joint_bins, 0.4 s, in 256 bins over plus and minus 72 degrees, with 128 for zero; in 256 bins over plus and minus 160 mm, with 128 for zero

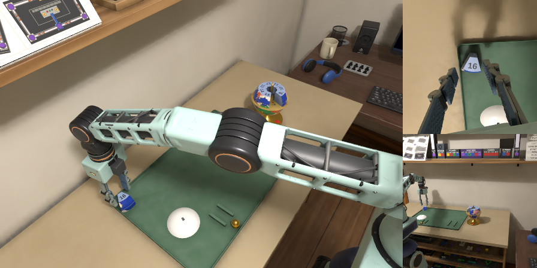R joints -23 77 -14 31 14 72 3, 694 235 79, 1 0 -100, 22 -98 0, 50. Torso joints 429. Base. Camera 198 425 791, 45 -53 -72, -78 -63 -3

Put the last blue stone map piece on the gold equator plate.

128 130 128 130 128 124 128 49 128 128 128 128
